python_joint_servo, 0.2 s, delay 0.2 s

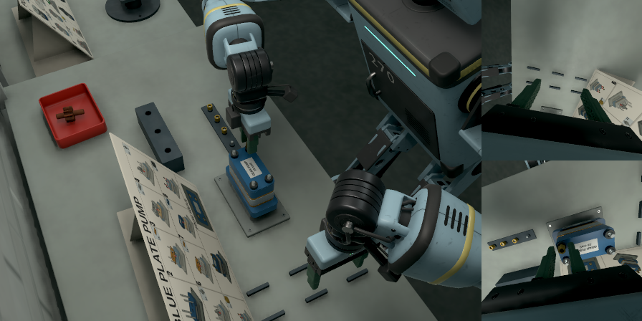R joints 118 19 -88 99 -85 92 -97, 460 -31 148, 0 0 -100, 5 100 0, 25. L joints 120 60 -82 106 97 -102 -42, 473 324 198, 0 0 -100, 100 1 0, 78. Torso joints 430. Base. Camera 775 598 992, -26 -55 -79, -90 44 -1
right.servo_j([2.067, 0.324, -1.538, 1.729, -1.491, 1.613, -1.688])
right.gripper.move(0.025)
left.servo_j([2.100, 1.041, -1.431, 1.853, 1.691, -1.783, -0.732])
left.gripper.move(0.078)
torso.move(0.430)
base.move(0.000, 0.000, 0.000)

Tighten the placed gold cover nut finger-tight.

right.servo_j([2.056, 0.324, -1.524, 1.728, -1.498, 1.624, -2.523])
